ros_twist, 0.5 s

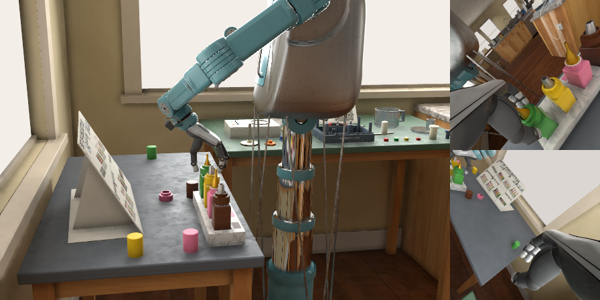R 299 -449 278, 0 0 -100, 87 50 0, 35, tips 16 22 124, 21 72 126, 4 72 125. L 288 181 125, 1 0 -100, 100 -1 1, 53, tips 15 -12 124, 21 -81 126, 4 -81 125. Base. Camera 233 1664 588, 0 -96 -26, -100 -1 1

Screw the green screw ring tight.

right_twist: {linear: {x: 0.000, y: 0.000, z: 0.000}, angular: {x: 0.00, y: 0.00, z: 0.00}}
right_gripper: {position: 0.035}
right_thumb: {thumb_x: 0.000, thumb_y: 0.000, thumb_z: 0.000}
right_index: {index_x: 0.000, index_y: 0.000, index_z: 0.000}
right_middle: {middle_x: 0.000, middle_y: 0.000, middle_z: 0.000}
left_twist: {linear: {x: 0.001, y: -0.004, z: 0.000}, angular: {x: -0.02, y: 0.00, z: 1.91}}
left_gripper: {position: 0.053}
left_thumb: {thumb_x: 0.000, thumb_y: 0.000, thumb_z: 0.000}
left_index: {index_x: 0.000, index_y: 0.000, index_z: 0.000}
left_middle: {middle_x: 0.000, middle_y: 0.000, middle_z: 0.000}
cmd_vel: {linear: {x: 0.000, y: 0.000}, angular: {z: 0.000}}
